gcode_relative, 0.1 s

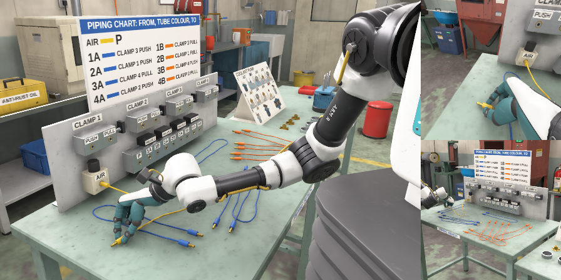R 450 -418 14, 41 30 -86, 59 -80 0, 0, tips 17 34 124, 17 55 125, 6 43 67, -10 40 59, -21 39 53. Base. Camera 430 251 528, -27 -88 -38, -96 29 1

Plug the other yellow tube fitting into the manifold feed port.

G91 G1 X0.3 Y0.4 Z3.4
